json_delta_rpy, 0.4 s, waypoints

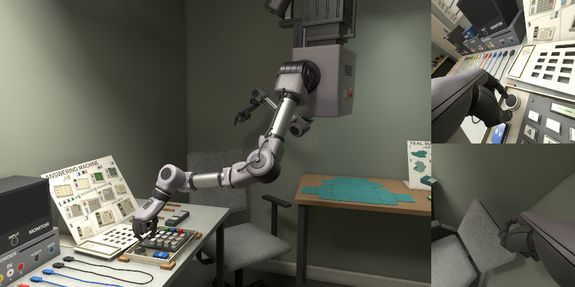R 592 -425 369, 0 0 -100, 100 0 0, 0, tips 33 78 94, 26 110 121, 5 40 64, -11 37 59, -27 36 54. L 419 591 70, -1 -6 -100, -42 -91 6, 13, tips 15 -27 124, 22 -66 126, 5 -43 74, -11 -40 66, -27 -38 59. Base. Camera -374 1344 543, 55 -82 -14, -83 -56 -1

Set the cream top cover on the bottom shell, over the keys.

{"right": {"position": {"x": -0.1, "y": 0.0, "z": 0.0}, "thumb": {"thumb_x": 0.0, "thumb_y": -0.1, "thumb_z": 0.0}, "index": {"index_x": 0.2, "index_y": 0.0, "index_z": 0.0}, "middle": {"middle_x": 0.0, "middle_y": 0.0, "middle_z": -0.1}, "ring": {"ring_x": 0.2, "ring_y": 0.0, "ring_z": -0.1}, "little": {"little_x": 0.3, "little_y": 0.1, "little_z": -0.1}}, "left": {"position": {"x": 14.1, "y": 13.7, "z": -0.1}, "rotation": {"roll": -2.4, "pitch": 1.6, "yaw": 25.6}, "grip": 0.13, "thumb": {"thumb_x": -0.1, "thumb_y": 0.1, "thumb_z": 0.0}, "index": {"index_x": 0.4, "index_y": 0.0, "index_z": 0.0}, "middle": {"middle_x": 0.0, "middle_y": -0.1, "middle_z": -0.5}, "ring": {"ring_x": -0.2, "ring_y": 0.0, "ring_z": -0.7}, "little": {"little_x": 0.0, "little_y": 0.0, "little_z": 0.1}}, "base": {"forward": -0.2, "left": -0.1, "turn_left": 0.0}}
